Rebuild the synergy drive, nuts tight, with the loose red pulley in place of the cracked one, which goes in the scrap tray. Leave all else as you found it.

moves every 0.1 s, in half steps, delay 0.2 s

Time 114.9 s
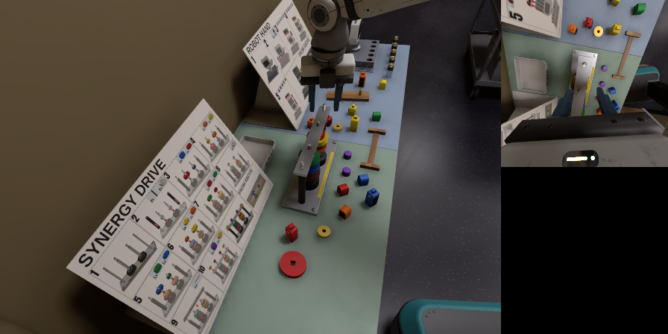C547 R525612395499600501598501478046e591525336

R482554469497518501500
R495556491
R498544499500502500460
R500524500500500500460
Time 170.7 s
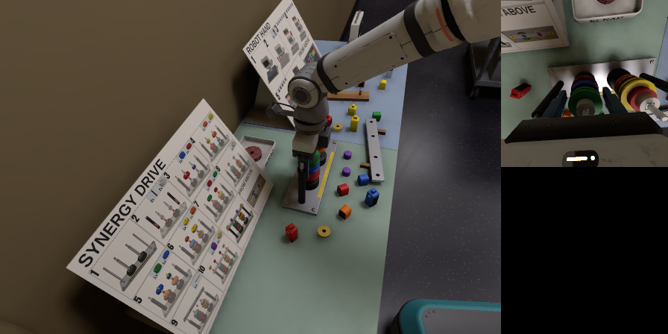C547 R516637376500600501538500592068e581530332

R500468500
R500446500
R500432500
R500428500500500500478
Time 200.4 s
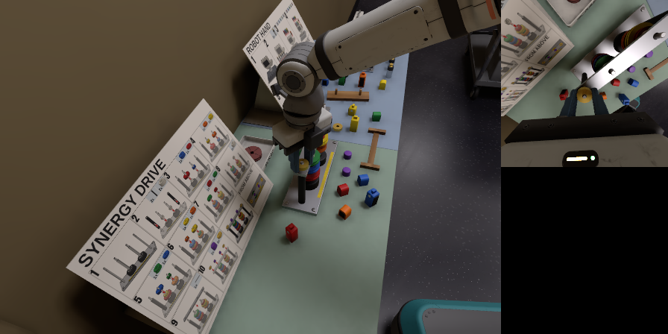C547 R510620362499600500594501534027e584522321

R501500496500620500500
R501500496500620500500
R500500496500622500500
R500500496500622500500
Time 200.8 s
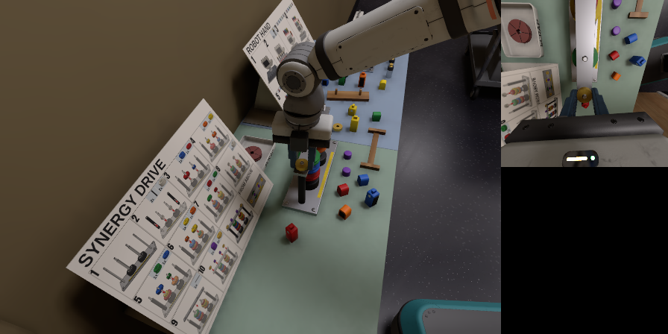C547 R510620362499600501588501453027e584522321

R500500496500622500500
R499500497500610500500
R499500497500592500500
R499500497500562500500
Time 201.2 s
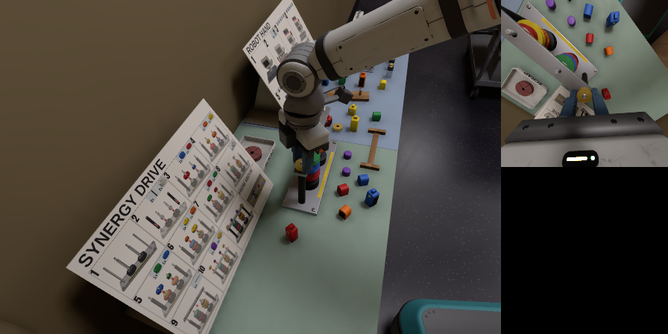C547 R510620362499600500524501403027e584522321

R499500497500530500500
hold
hold
R499500497500500500510
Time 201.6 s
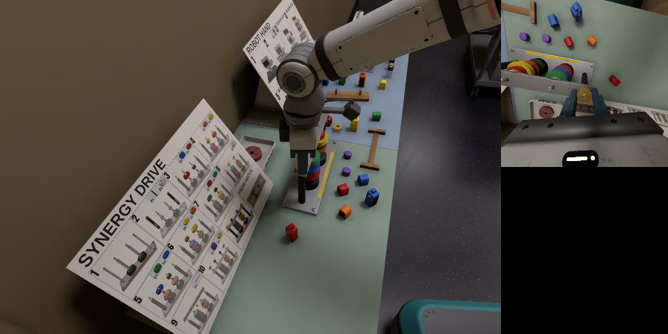C547 R510620361499600500488500401027e584522321

hold
hold
R500500500
R499500502500494500500
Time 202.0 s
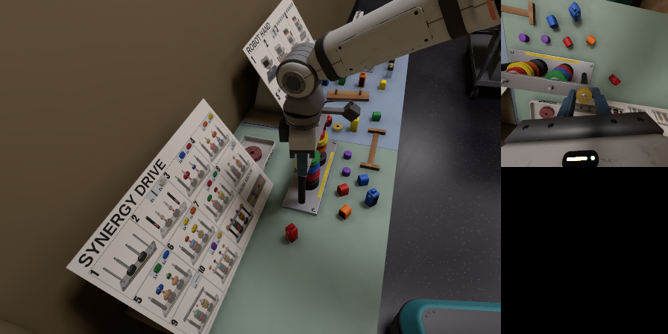C547 R510621361499600500488500401037e584522321

R500500500500472500500
R500500500500444500500
R502498501500414500500
R502498501500394500500
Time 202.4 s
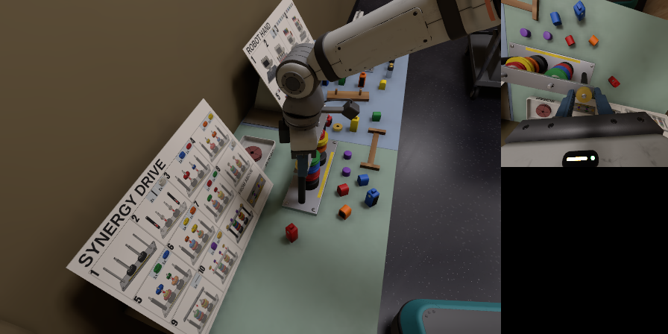C547 R510621361500600500506500400037e584522321

R500500500500382500500
R500500500500378500500
R500500500500378500500
R500498500500378500500
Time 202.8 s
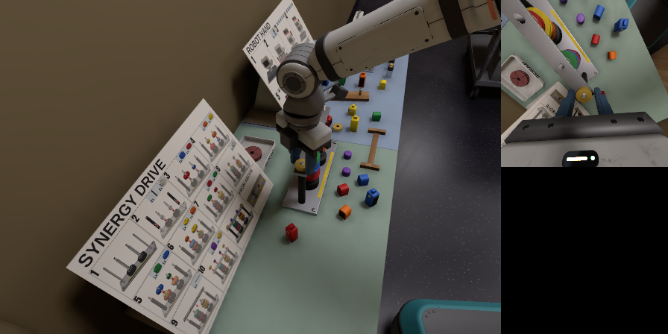C547 R510621361499600501574501433037e584522321

R500500500500380500500
R500500500500380500500
R500500500501378498500
R501498498501378498500
